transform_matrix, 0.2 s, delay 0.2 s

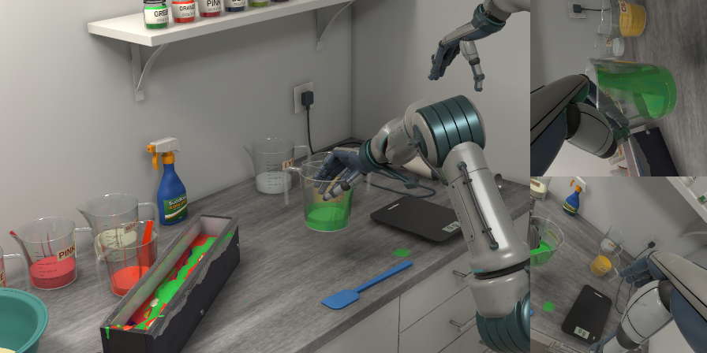R 570 -165 412, 0 0 -100, 99 13 0, 93, tips 15 -10 122, 21 103 119, 4 105 123, -13 105 119, -28 101 98. L 658 104 193, 34 62 -70, -87 49 2, 0, tips 15 -41 121, 21 -53 120, 4 -55 122, -12 -59 118, -27 -58 107. Camera -519 1003 854, 78 -49 -38, -55 -84 -4
right matrix: -0.126 0.992 0.001 0.570 0.992 0.126 0.000 -0.165 0.000 0.001 -1.000 0.412; gripper: 0.093; thumb: 0.015 -0.010 0.122; index: 0.021 0.103 0.119; middle: 0.004 0.105 0.123; ring: -0.013 0.105 0.119; little: -0.028 0.101 0.098
left matrix: -0.357 -0.870 0.340 0.658 -0.606 0.493 0.624 0.104 -0.711 0.017 -0.703 0.193; gripper: 0.000; thumb: 0.015 -0.041 0.121; index: 0.021 -0.053 0.120; middle: 0.004 -0.055 0.122; ring: -0.012 -0.059 0.118; little: -0.027 -0.058 0.107

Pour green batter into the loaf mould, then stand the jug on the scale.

right matrix: -0.127 0.992 0.001 0.570 0.992 0.127 0.000 -0.164 0.000 0.001 -1.000 0.412
left matrix: -0.510 -0.704 0.494 0.677 -0.495 0.710 0.502 0.008 -0.704 0.012 -0.710 0.174; thumb: 0.017 -0.070 0.103; index: 0.020 -0.042 0.117; middle: 0.005 -0.044 0.116; ring: -0.012 -0.058 0.118; little: -0.027 -0.057 0.107
